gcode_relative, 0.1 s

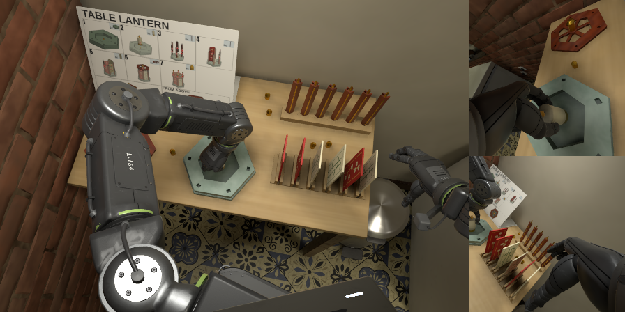R 463 -112 309, 3 18 -98, 84 53 12, 81, tips 13 -10 103, 18 89 104, 3 90 105, -11 90 102, -24 88 86. L 416 291 74, 22 -12 -97, 85 -47 25, 29, tips 13 -18 104, 20 -59 105, 5 -60 105, -8 -36 47, -18 -35 43. Base. Camera 117 97 1063, 31 15 -94, 42 -91 0

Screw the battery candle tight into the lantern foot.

T2 G91 G1 X0.0 Y0.0 Z0.0 A0.0 B0.0 C0.0 S25.6
T2 M100 (thumb) -0.7 17.4 3.9
T2 M100 (index) 1.7 -10.3 2.0
T2 M100 (middle) 0.0 -9.3 2.2
